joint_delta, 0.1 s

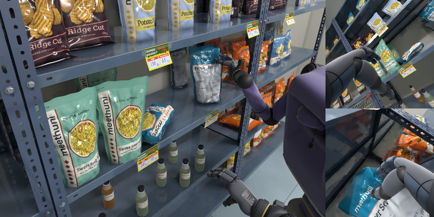R joints 22 24 6 134 -56 -80 135, 449 -498 1157, 85 -47 24, -48 -87 0, 45, tips 17 11 105, 26 71 107, 7 71 107. L joints 24 48 -22 108 -65 14 119, 565 218 974, 63 -57 -53, -41 34 -85, 83, tips 17 11 104, 26 -92 107, 7 -92 107. Torso joints 297. Camera 732 795 1547, 0 -89 -46, -100 0 -1

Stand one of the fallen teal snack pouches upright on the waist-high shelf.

R511500485488470481508492t500504500i500495500m500495500 L499499501500500501499500
